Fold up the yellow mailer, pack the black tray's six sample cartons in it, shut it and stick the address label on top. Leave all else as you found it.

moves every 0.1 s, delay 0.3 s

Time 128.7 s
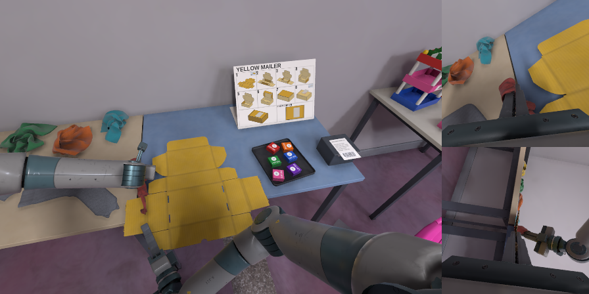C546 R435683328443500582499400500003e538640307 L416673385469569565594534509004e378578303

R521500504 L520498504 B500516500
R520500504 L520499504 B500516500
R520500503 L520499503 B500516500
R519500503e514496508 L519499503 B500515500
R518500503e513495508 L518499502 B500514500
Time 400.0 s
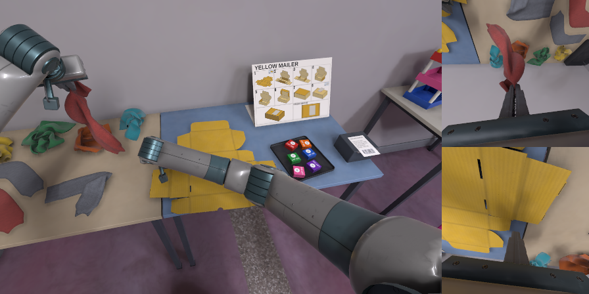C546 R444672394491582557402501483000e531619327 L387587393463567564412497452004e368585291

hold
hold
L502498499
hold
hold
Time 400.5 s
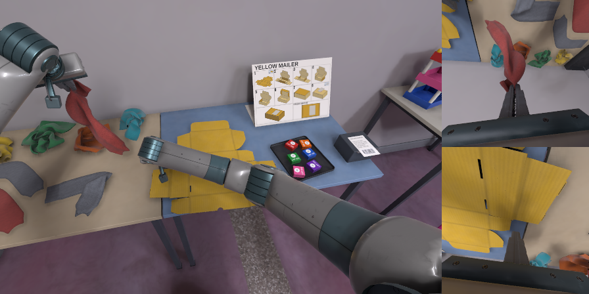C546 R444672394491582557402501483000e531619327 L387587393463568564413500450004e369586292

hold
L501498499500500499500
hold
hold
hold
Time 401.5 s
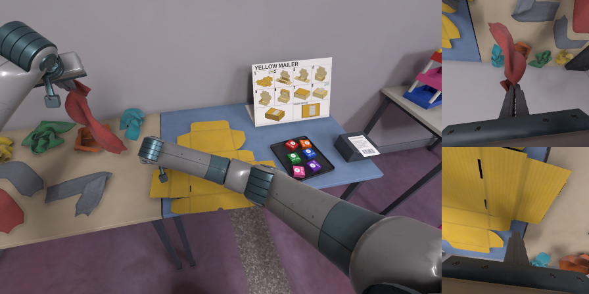C546 R444672394491582557402501483000e531619327 L387587393464568564413500450004e369585292

hold
hold
hold
hold
hold
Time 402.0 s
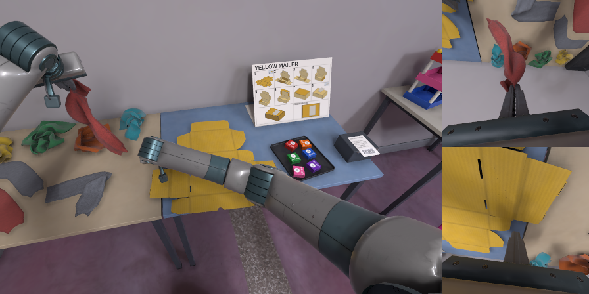C546 R444672394491582557402501483000e531619327 L387587393464568564413500450004e369585292

hold
hold
hold
hold
hold
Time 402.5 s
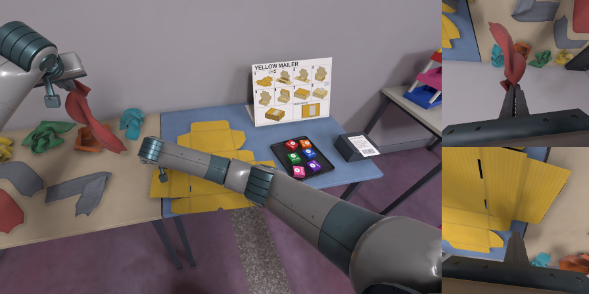C546 R444672394491582557402501483000e531619327 L387587393464568564413500450004e369585292

hold
hold
hold
hold
hold
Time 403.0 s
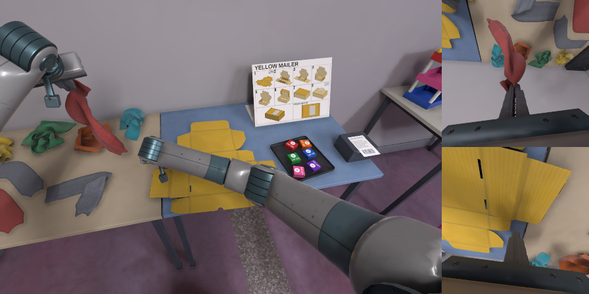C546 R444672394491582557402501483000e531619327 L387587393464568564413500450004e369585292

hold
hold
hold
hold
hold
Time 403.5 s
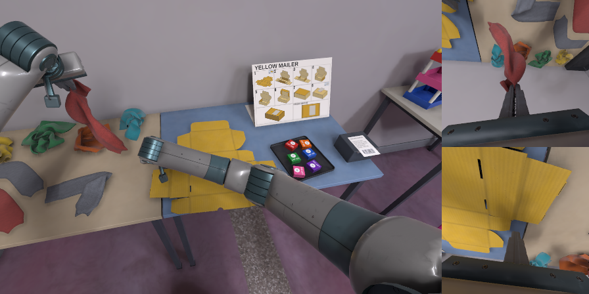C546 R444672394491582557402501483000e531619327 L387587393464568564413500450004e369585292

hold
hold
hold
hold
hold
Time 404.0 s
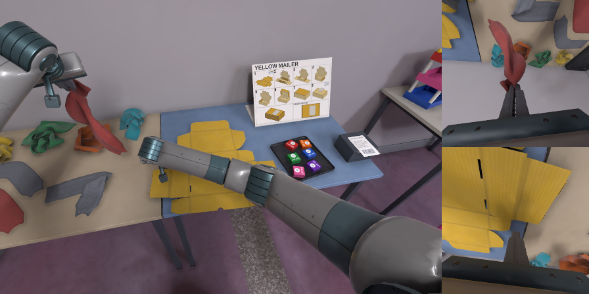C546 R444672394491582557402501483000e531619327 L387587393464568564413500450004e369585292

hold
hold
hold
hold
R506492499
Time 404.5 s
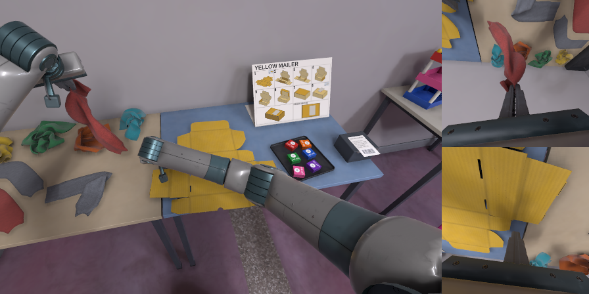C546 R444672394491582557402501483000e531619327 L387587393464568564413500450004e369585292

R513485499
R524477501500502501500
R533475502499505502500
R542481503497511505500
R550491503495518507500
R562499505493526510500
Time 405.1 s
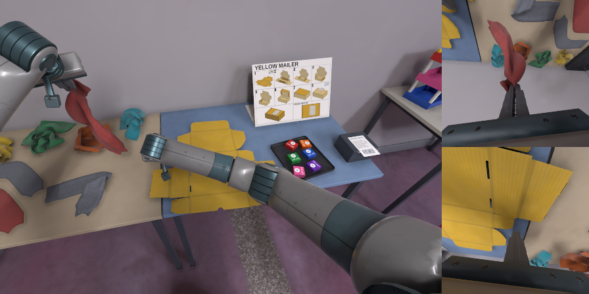C546 R448668394491582557401501483000e535619329 L387587393464568564413500450004e369585292

R572501507492531512500
R578502508492534514500
R579502509491535514500
R579503510491536514500
R580503510491536514500
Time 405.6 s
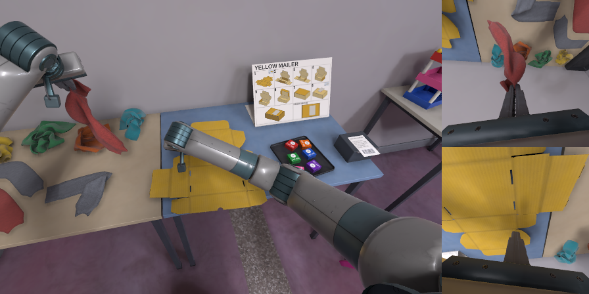C546 R475664397497586551403486518000e555624328 L387587393464568564413500450004e369585292

R580503510491536514500e534508489
R580502510491535513500e532507489
R580503510491535514500e530505490
R579503509491534513500
R573503508492532512500
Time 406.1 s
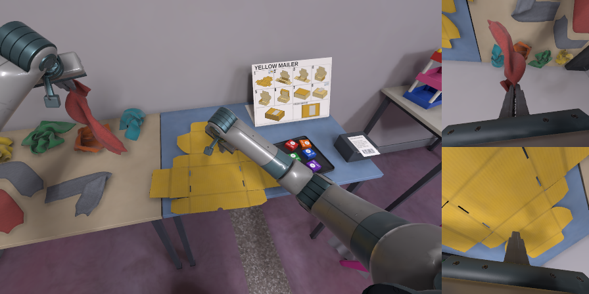C546 R506665402502592539428474564000e569628324 L387587393464568564413500450004e368585292

R563503505493528510500
R546502503495521508500
R531501501497514505500
R515501500
hold
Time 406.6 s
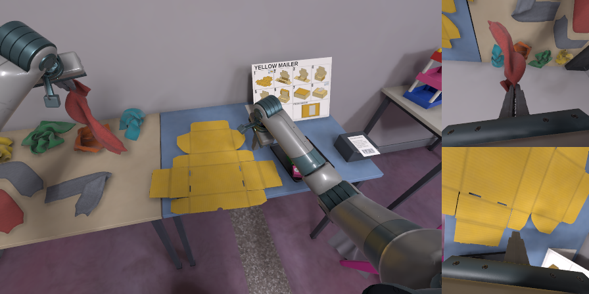C546 R541667406499597525478475594000e584629319 L387586393464568564413500450004e368585292

hold
R501498499500500500500
hold
hold
R500499499
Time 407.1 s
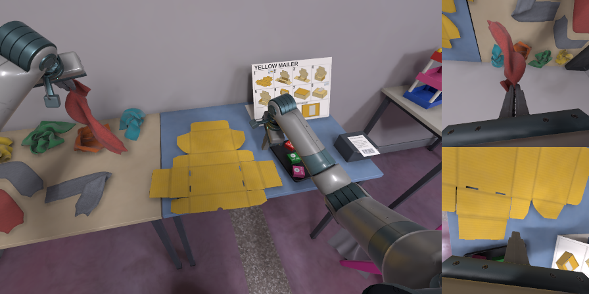C546 R547668406498597523487476596000e586629318 L387586393463568564413500450004e368585292

L502500495
L505502488498501499500
L511504475495503498500
L517506460492506496500e490500489
L523509448489508495500e481491483
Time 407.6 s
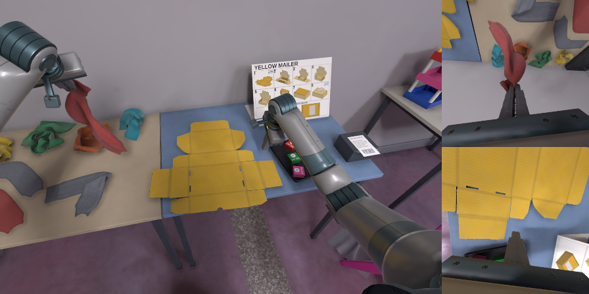C547 R547668406497597523487477596000e586629318 L387587392464568564413500450004e368585292

L526511441487510494500e473479478
L527513438486510494500e470469476
L527514437486510493500e470464474
L527514438486510493500e472461474
L526514441486510493500e477463476
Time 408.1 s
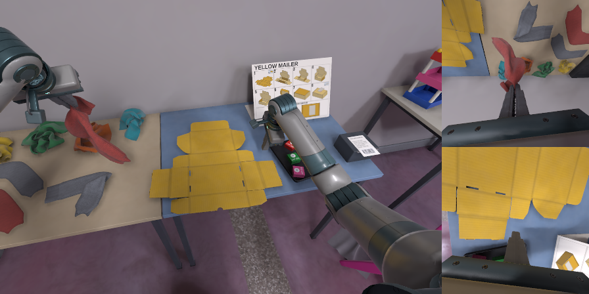C546 R547668406497597523487477596000e586629318 L396591373474578558408499460004e362583286

L522517450487509494500e484477481
L518523468490507495500e493495489
L512533488493505497500
L508541507496503498500
L505548519497502499500
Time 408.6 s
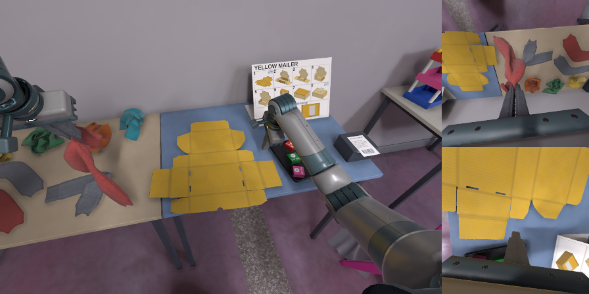C546 R547668407497597523487477596000e586629319 L408599348489589543403501474004e350568274

L504550526499502500500
L503551527
L502552528501501501500
L501552528500501501500
L500550528
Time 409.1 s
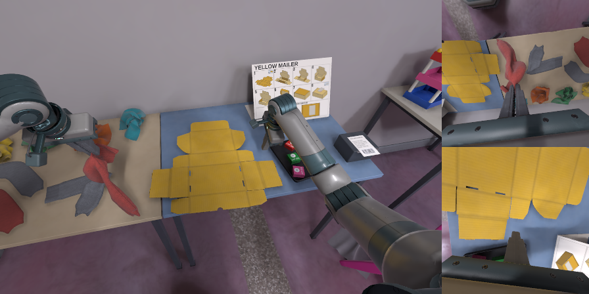C546 R547668407497597523487477596000e586629318 L410620355492592539403501477004e353579275

L501548528500501500500
L501546529500501500500
L501545530500501500500
L502545531
L502544531500500500500
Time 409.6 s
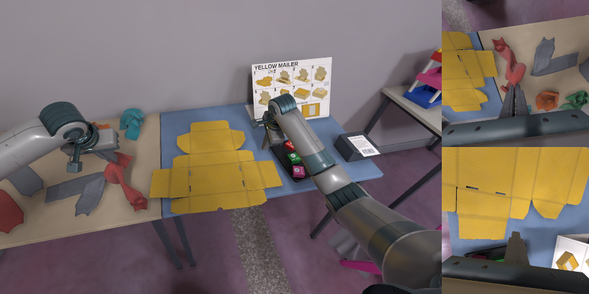C546 R547668407497597523487477596000e586629318 L410643368492592538402501478004e360590279

L502543530500500500500
L501541528499500500500
L500537526
L499534524
L499531522
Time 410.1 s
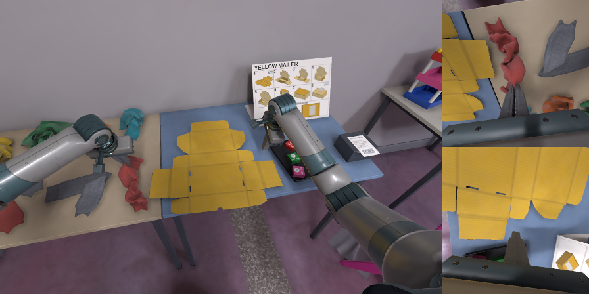C546 R547668406497597523487477596000e586629318 L411661381493593536402501479004e367597284

L499527520
L499522517
L499516512501500500537
L500509506
hold
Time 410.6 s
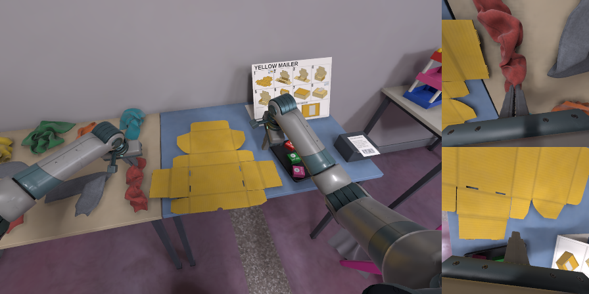C547 R547668406497597523487477596000e586629318 L410677392493593535402500479004e378604291

hold
L500498499501500500510
hold
hold
L500499499
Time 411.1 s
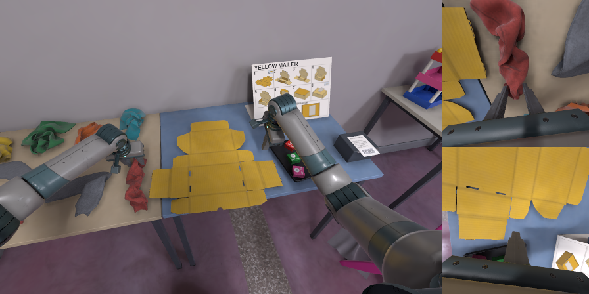C546 R547668406497597523487477596000e586629318 L410680394493593536402501479051e380605292

L500496500500500500520
L500489500
L500480502
L499473504e498485508
L497471511500500500530
